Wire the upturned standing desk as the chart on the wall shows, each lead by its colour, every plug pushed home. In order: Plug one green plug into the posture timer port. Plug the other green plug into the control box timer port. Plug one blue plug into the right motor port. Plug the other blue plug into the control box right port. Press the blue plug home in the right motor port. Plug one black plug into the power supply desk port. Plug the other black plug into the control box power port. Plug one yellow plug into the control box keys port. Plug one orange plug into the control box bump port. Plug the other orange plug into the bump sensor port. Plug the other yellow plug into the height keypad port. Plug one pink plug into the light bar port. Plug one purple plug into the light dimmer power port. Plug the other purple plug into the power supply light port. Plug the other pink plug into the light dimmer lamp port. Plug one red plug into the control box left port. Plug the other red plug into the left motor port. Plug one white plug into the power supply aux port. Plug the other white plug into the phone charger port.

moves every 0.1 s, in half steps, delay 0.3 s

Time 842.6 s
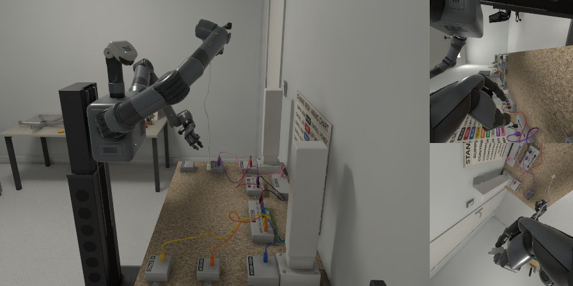C519 R508519648512475596516596523003t516532623i524558625m506545563r486543556e468550526 L478658680567564461532522592014t517475624i525432625m506457575r487460567e404560722

hold
hold
hold
hold
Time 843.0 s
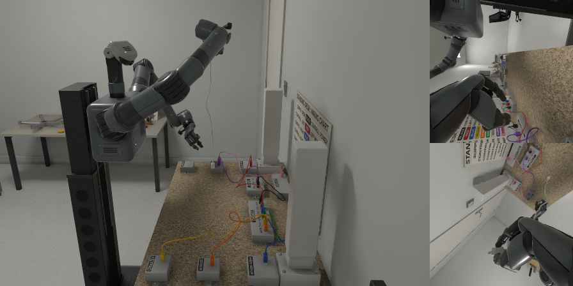C519 R508519648512475596516596523003t517532623i524558625m506545563r486543556e468550526 L478658680567564461532522592014t517475624i525432625m506457575r487460567e404560722

hold
hold
hold
hold
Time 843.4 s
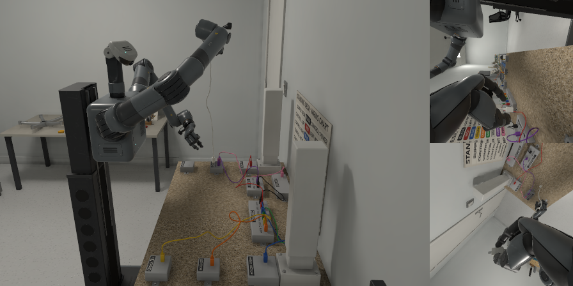C519 R508519648512475596516596523003t517532623i524558625m506545563r486543556e468550526 L478658680567564461532522592014t517475624i525432625m506457575r487460567e404560722

hold
hold
hold
hold
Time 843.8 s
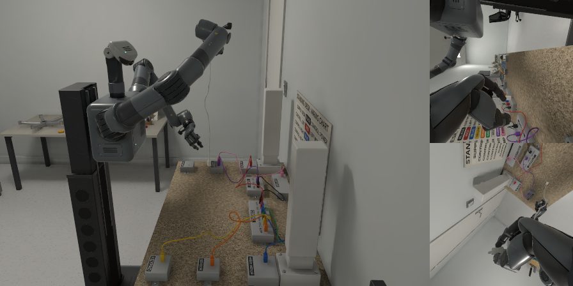C519 R508519648512475596516596523003t517532623i524558625m506545563r486543556e468550526 L478658680567564461532522592014t517475624i525432625m506457575r487460567e404560722

hold
hold
hold
hold
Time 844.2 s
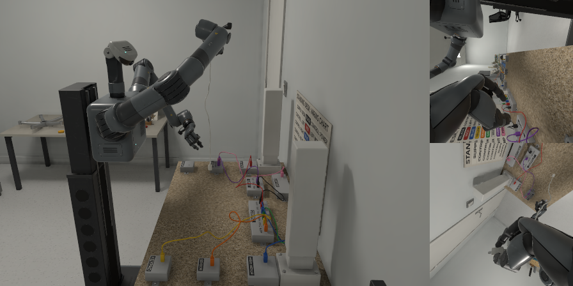C519 R508519648512475596516596523003t517532623i524558625m506545563r486543556e468550526 L478658680567564461532522592014t517475624i525432625m506457575r487460567e404560722

hold
hold
hold
hold
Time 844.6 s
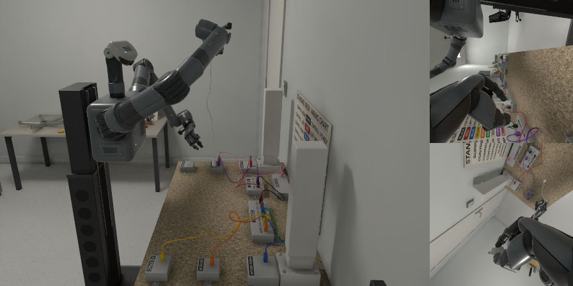C519 R508519648512475596516596523003t517532623i524558625m506545563r486543556e468550526 L478658680567564461532522592014t517475624i525432625m506457575r487460567e404560722

hold
hold
hold
hold
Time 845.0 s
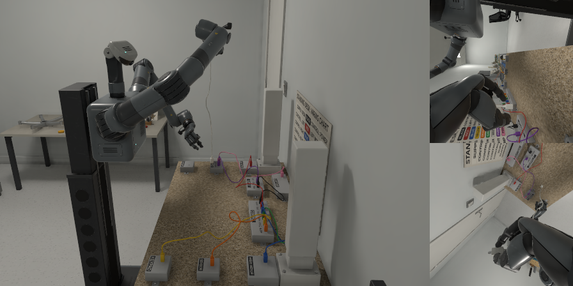C519 R508519648512475596516596523003t517532623i524558625m506545563r486543556e468550526 L478658680567564461532522592014t517475624i525432625m506457575r487460567e404560722

hold
hold
hold
hold
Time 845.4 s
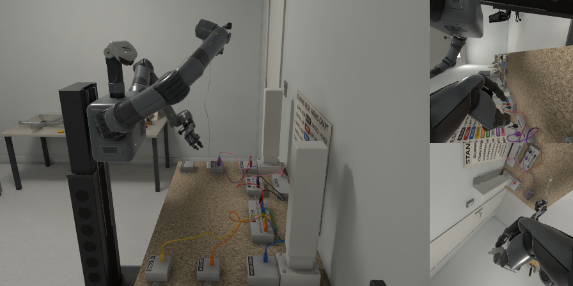C519 R508519648512475596516596523003t517532623i524558625m506545563r486543556e468550526 L478658680567564461532522592014t517475624i525432625m506457575r487460567e404560722

hold
Rt501508498
hold
hold
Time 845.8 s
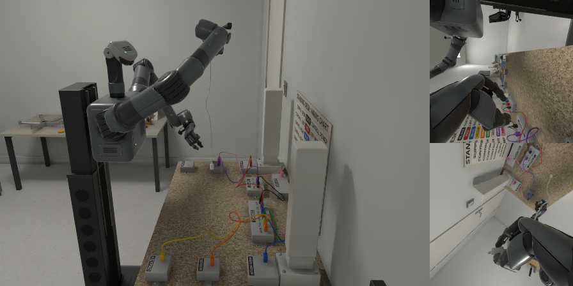C519 R508519648512475596516596523003t517532623i524558625m506545563r486543556e468550526 L478658680567564461532522592014t517475624i525432625m506457575r487460567e404560722

hold
hold
hold
hold
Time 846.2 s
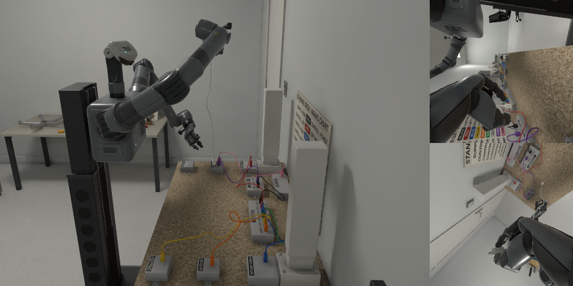C519 R508519648512475596516596523003t516532623i524558625m506545563r486543556e468550526 L478658680567564461532522592014t517475624i525432625m506457575r487460567e404560722

hold
hold
hold
hold
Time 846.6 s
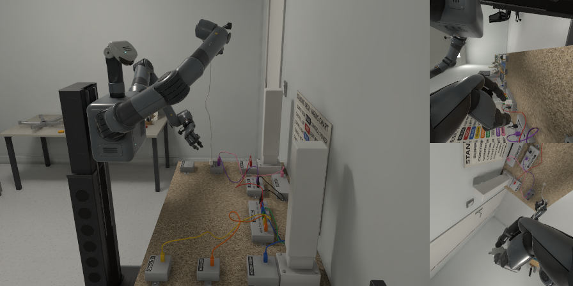C519 R508519648512475596516596523003t516532623i524558625m506545563r486543556e468550526 L478658680567564461532522592014t517475624i525432625m506457575r487460567e404560722

hold
hold
hold
hold
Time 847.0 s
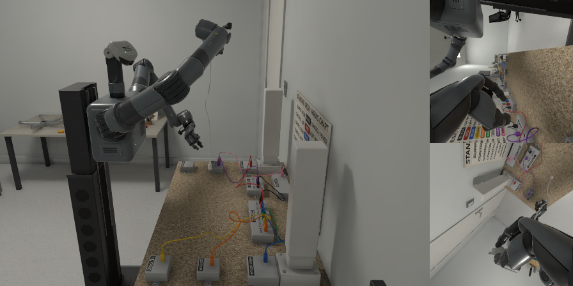C519 R508519648512475596516596523003t516532623i524558625m506545563r486543556e468550526 L478658680567564461532522592014t517475624i525432625m506457575r487460567e404560722

hold
hold
hold
hold
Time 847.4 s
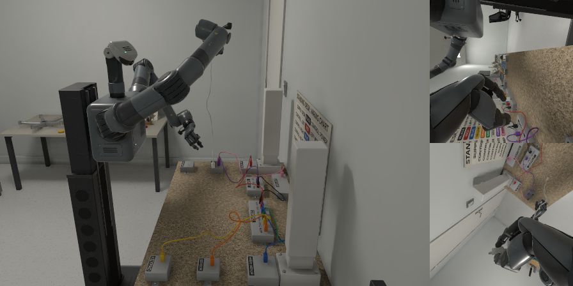C519 R508519648512475596516596523003t516532623i524558625m506545563r486543556e468550526 L478658680567564461532522592014t517475624i525432625m506457575r487460567e404560722

hold
hold
hold
Rt503508498i499490497
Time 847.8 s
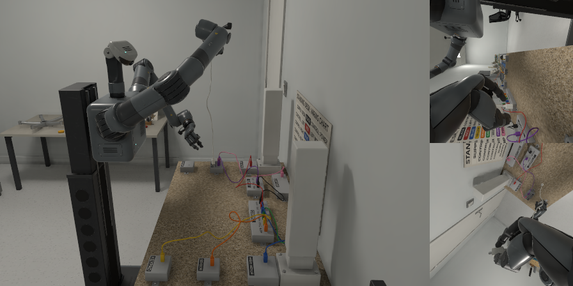C519 R508519648512475596516596523003t516532623i524558625m506545563r486543556e468550526 L478658680567564461532522592014t517475624i525432625m506457575r487460567e404560722

hold
hold
hold
hold
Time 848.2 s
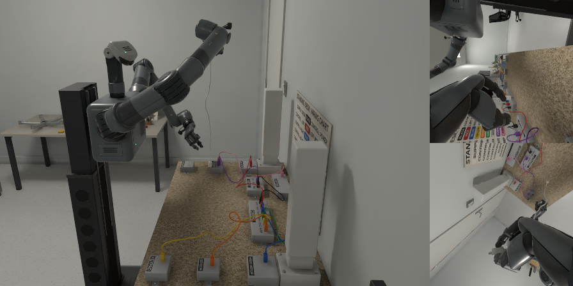C519 R508519648512475596516596523003t516532623i524558625m506545563r486543556e468550526 L478658680567564461532522592014t517475624i525432625m506457575r487460567e404560722

hold
hold
hold
hold
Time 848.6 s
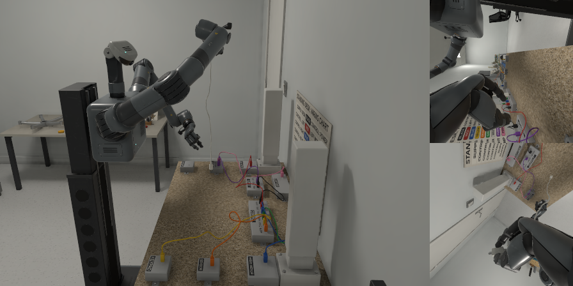C519 R508519648512475596516596523003t516532623i524558625m506545563r486543556e468550526 L478658680567564461532522592014t517475624i525432625m506457575r487460567e404560722

hold
hold
hold
hold
